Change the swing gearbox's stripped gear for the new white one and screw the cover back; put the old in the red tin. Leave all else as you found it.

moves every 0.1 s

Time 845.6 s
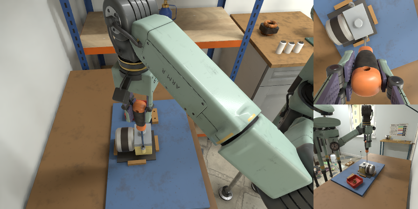C547 R492595332500600499591500459031e554569276

R498503500501545499500
R498503501501540499500e496506500
R498502501500535499500
R499502501500530499500
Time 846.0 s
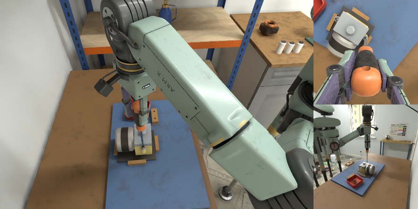C547 R491595332500600500557500418031e551572276

R499502501500525500500e499501500
R500502501500516500500
R500502501500508500500
hold
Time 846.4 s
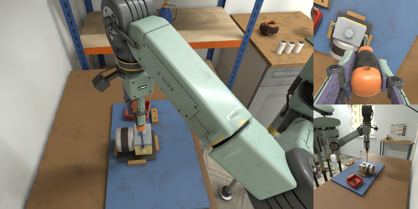C547 R491595333500600499542500409031e551572277

hold
R500497500501496500500
R501492499501493499500
R503485498500503499500
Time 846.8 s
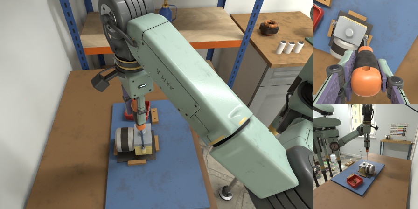C547 R492593332501600500547500412031e551571277

R505484496499519499500e502491504
R508492494499536497500e506491501
R511502491499547495500e508494497
R512508490500551495500e510497493
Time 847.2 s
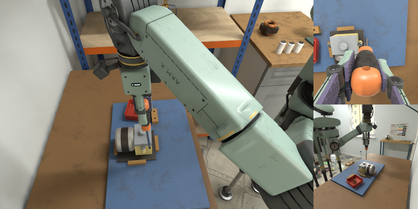C547 R495591329505600497492498400031e554568277

R512508490500552495500e510497493
R513508491501552494500e510497494
R514508491502551493500e510497494
R515509490503552493500e511498493
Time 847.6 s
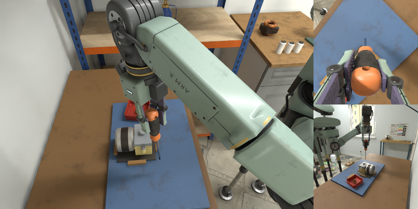C547 R501595325510599494424503435031e558567274

R515508490504552492500e512498493
R515508490504551492500e511498494
R516509489505552492500e512498493
R516509489506551491500e513498493
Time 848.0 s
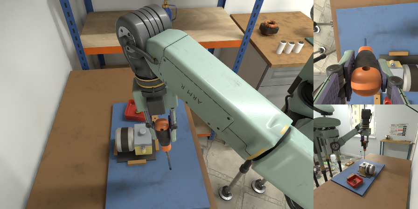C547 R508599320515598490401516506031e563566271

R516508488506551491500e512497494
R515508488507551490500e512498494
R515509487508551489500e513497495
R515510487508551489500e513497495
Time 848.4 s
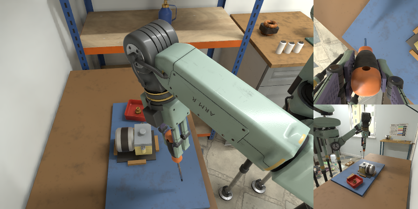C547 R514603315521597487436524573031e569565268

R515510487508549490500e513498494
R516511485508544490500e514501492
R516512484507533492500e515504491
R513514488504519495500e512506491
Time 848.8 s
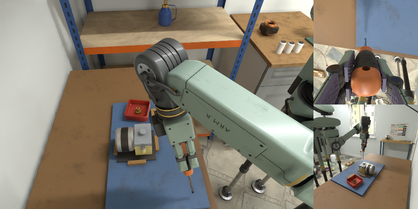C547 R521608309525595484489519598031e575566264

R508515493501507498500e507507493
R499515496500501499500e499507496
R490514497e492507500
R478513497500500499500e482507504
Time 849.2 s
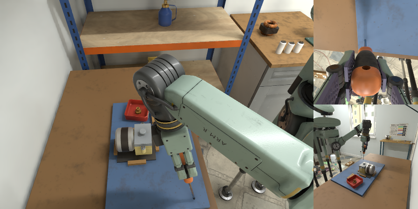C547 R519613307527595483492519598031e575569263

R469516495500500498500e476510506
R466521493500499499500e475513506
R469524492501499499500e478515504
R471525492501499499500
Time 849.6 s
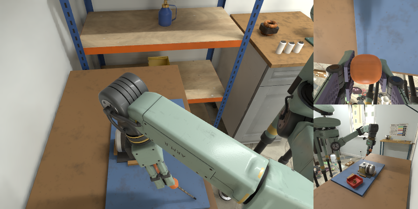C547 R506622304531594484493519598031e564573266

R472527493
R475530493500500500500
R479532492500499499500
R482534491500499499500e489507505
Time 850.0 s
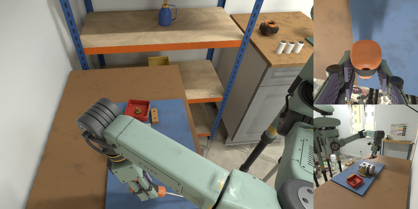C547 R496635301534593484492519598031e555581268

R485534492500499499500e491503506
R490527493500500500500e494506502
R495521495500500500500
R497514497
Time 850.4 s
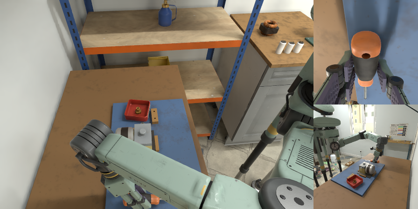C547 R492646298536592485492520598031e552584270

R499508499500500501515
hold
R500500499
hold
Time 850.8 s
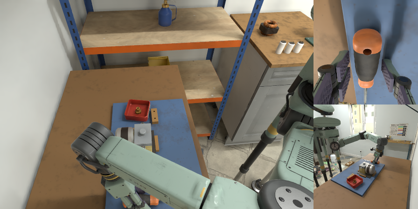C547 R492647298535592485492519598046e552585269

hold
hold
R500489502
R500477505500500501500
R502466506500501505500
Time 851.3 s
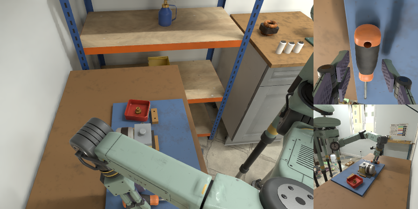C547 R492642299535592485492519598046e552582270

R505462506499502512540
R510461504498503522540
R515464503497504530540e558482475
R516467502497504533540e561496472
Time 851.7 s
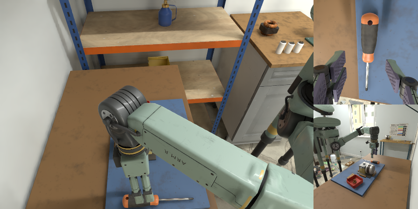C547 R496626301505598481491520598061e569573263

R514471501497503531540e556502476
R510478501498502523540e540503485
R507486501499502514540e523509489
R503494500500501506532e509510493
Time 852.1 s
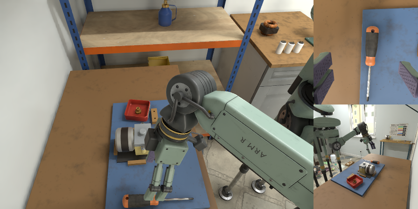C547 R501616301469592478488519597096e587574256

hold
R500500500500500500500
hold
hold
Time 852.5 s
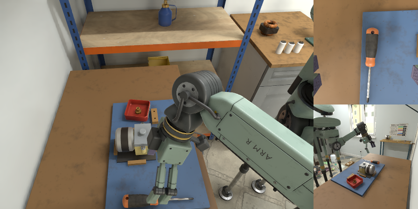C547 R501615301467592478488518598120e587576255

hold
hold
hold
hold
